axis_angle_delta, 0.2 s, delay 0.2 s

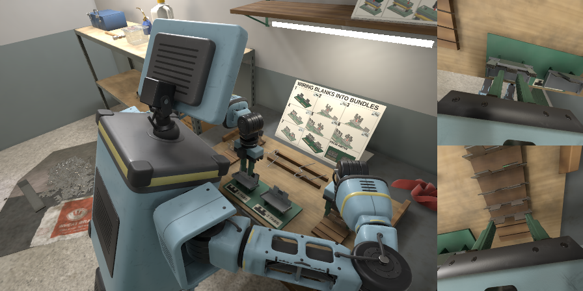R 497 -311 62, 0 0 -100, 12 -99 0, 64. L 385 26 105, -12 -1 -99, 11 -99 0, 26. Base. Camera -71 -578 800, 39 70 -60, 83 -55 -10

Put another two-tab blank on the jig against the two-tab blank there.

right position: 0.0 0.0 1.4; gripper: 5.5
left position: 0.0 0.0 1.4; rotation: 0.91 0.33 -0.26 0.1; gripper: 2.6
